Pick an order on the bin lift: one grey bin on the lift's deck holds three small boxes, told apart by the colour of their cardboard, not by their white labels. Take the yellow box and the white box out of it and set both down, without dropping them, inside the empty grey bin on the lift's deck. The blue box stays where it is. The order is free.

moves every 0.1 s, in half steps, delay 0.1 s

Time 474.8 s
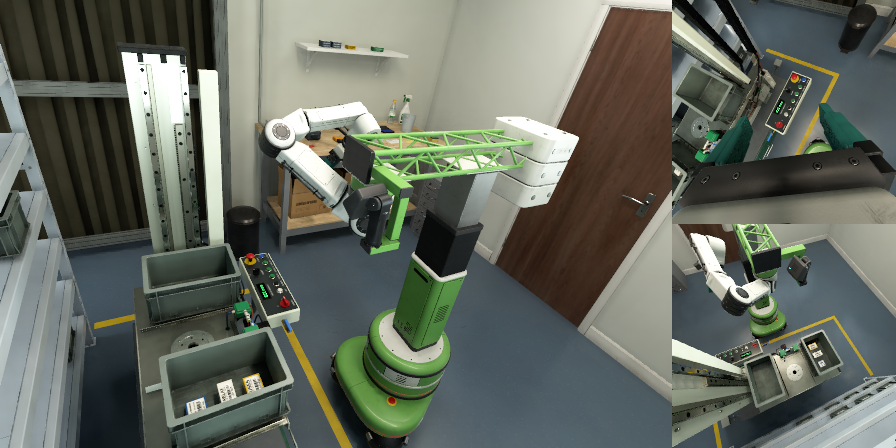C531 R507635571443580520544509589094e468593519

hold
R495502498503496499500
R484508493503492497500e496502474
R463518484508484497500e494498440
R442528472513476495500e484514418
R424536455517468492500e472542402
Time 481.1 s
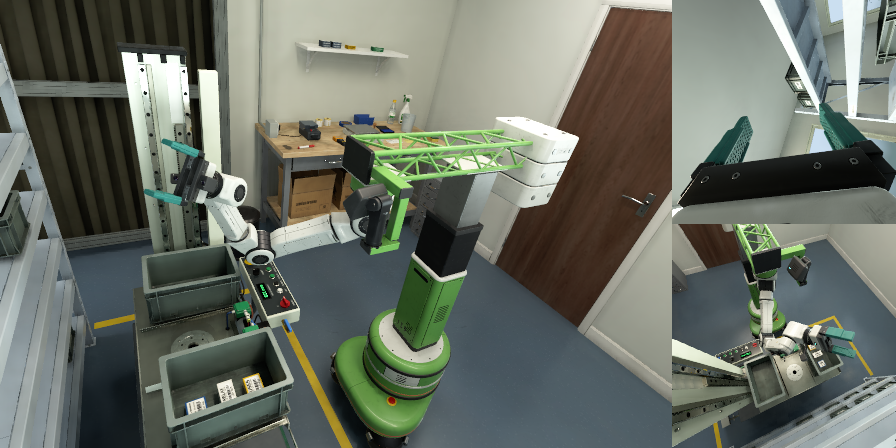C531 R427584413462455419474589463094e461681501

R554608467567508517500
R553612469565506516500e491478544
R552616473563506515500e491474540
R549620474564506513500
R546622475562504512500
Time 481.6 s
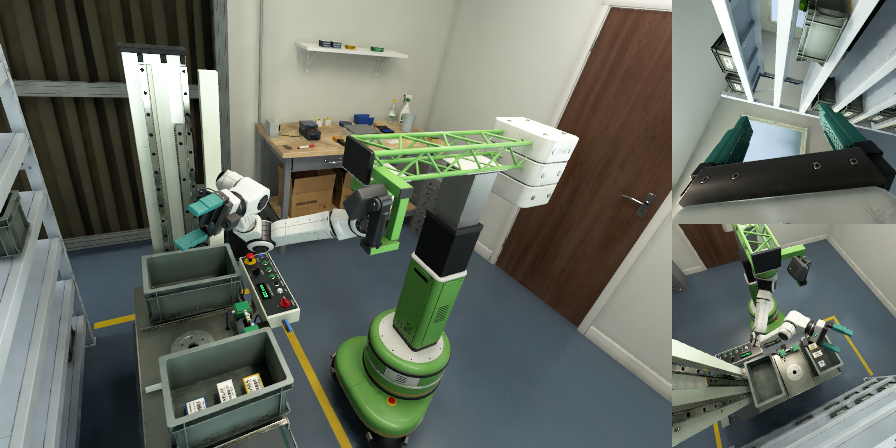C531 R440614405459501409460590519094e459677512

R543622478562504512500
R538624478563504511500
R535622481565504511500e482448486
R532624483565502511500e484446473
R529622489565504511500e485450465
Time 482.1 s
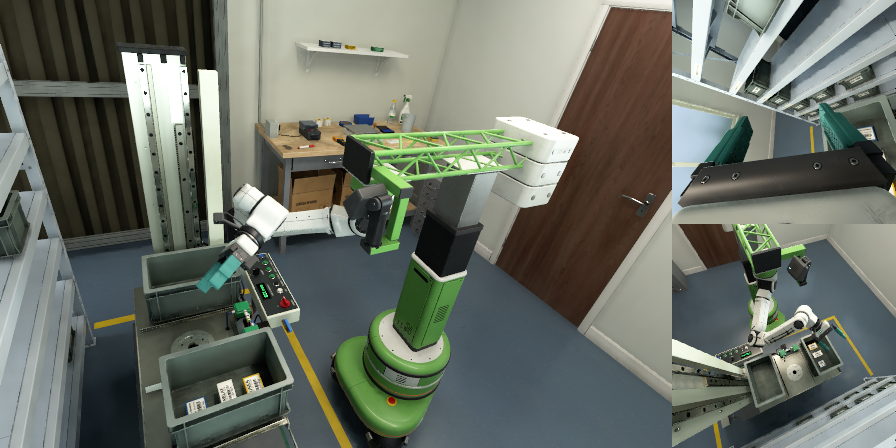C531 R450647399453545424453560565094e456667510

R526620492565506511500e487452450
R523616497565506511500
R517616501562506512500
R512616503555506509500e498456440
R505622502541506505500e502480457
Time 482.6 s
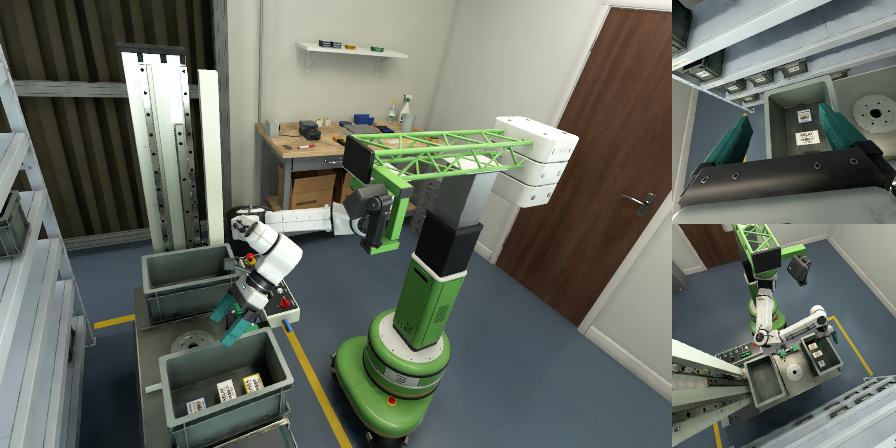C531 R455679399443572460453511587094e454656495

R499624502527504499500e507520475
R502622501514500493500
R504616500509500491500
R504604502504500491500
R502590501503500493500
